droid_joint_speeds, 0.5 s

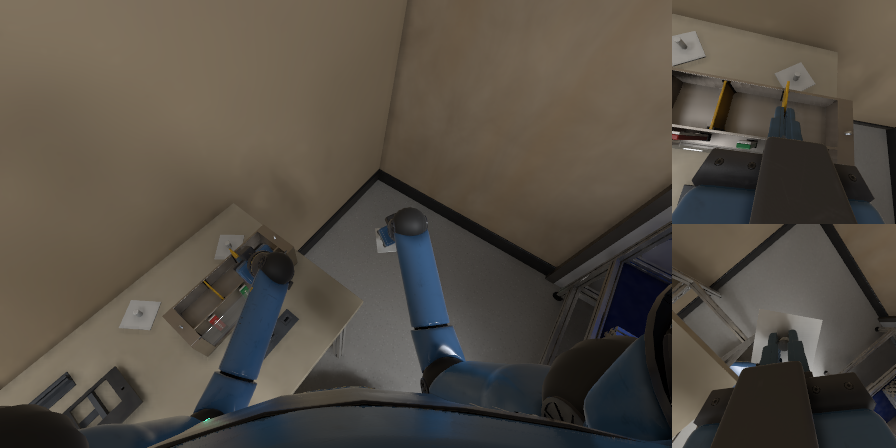R joints -1 3 102 -4 -80 -16, 549 -218 143, 42 -5 -91, 26 -95 18, 15. L joints -21 -2 100 -43 -79 69, 512 207 146, 51 52 -69, 72 -70 0, 3. Torso joints 845. Base. Camera 101 -7 908, 55 -6 -83, -10 -99 0

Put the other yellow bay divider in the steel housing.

[0.00, 0.00, 0.00, 0.00, 0.00, 0.00, 1.00, 0.00, 0.01, -0.25, -0.04, 0.17, 0.17, 1.00, 0.000, 0.000, 0.000, 0.000]
